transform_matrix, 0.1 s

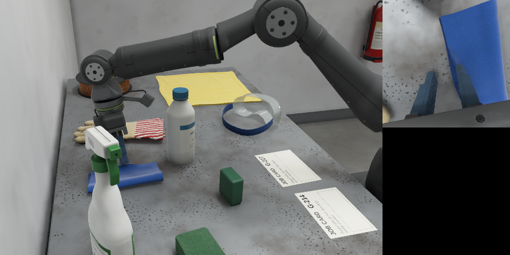R 676 -192 34, -15 12 -98, -4 99 13, 30. Camera 708 641 528, -21 -87 -45, -97 24 1
matrix: -0.989 -0.040 -0.145 0.676 -0.058 0.991 0.120 -0.192 0.139 0.127 -0.982 0.034; gripper: 0.030

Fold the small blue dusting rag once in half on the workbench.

matrix: -0.990 -0.040 -0.138 0.676 -0.041 0.999 0.003 -0.196 0.138 0.008 -0.990 0.025
